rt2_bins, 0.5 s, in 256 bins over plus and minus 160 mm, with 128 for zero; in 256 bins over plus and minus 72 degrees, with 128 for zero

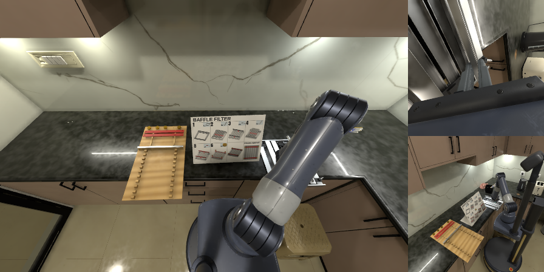R 344 -406 82, 3 -80 -60, 2 -60 80, 11. Base. Head 0 52. Camera 17 152 787, 62 0 -78, 0 -100 0

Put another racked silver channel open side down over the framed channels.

0 128 129 113 126 128 128 255 128 128 128 128 128
